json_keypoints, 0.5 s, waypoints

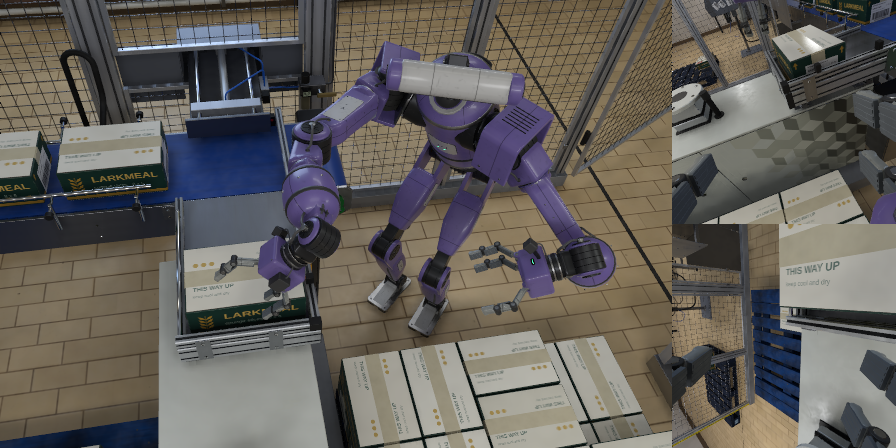R 855 -109 1059, 47 -51 -72, -35 64 -68, 128. L 507 312 1037, 54 -72 -43, -82 -58 -6, 128. Camera 1363 436 2201, -54 -33 -77, -57 82 5
{"right": {"points": [798.7, -46.9, 1145.4, 880.6, -156.0, 1109.6, 829.1, -61.0, 1008.5]}, "left": {"points": [441.9, 398.8, 1089.4, 446.2, 269.6, 1033.2, 567.0, 354.7, 1041.7]}}

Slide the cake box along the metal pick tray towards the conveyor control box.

{"right": {"points": [798.6, -47.0, 1128.4, 873.6, -143.1, 1078.8, 835.9, -73.9, 1005.1]}, "left": {"points": [441.7, 398.4, 1089.9, 445.9, 269.2, 1033.7, 566.8, 354.2, 1042.2]}}
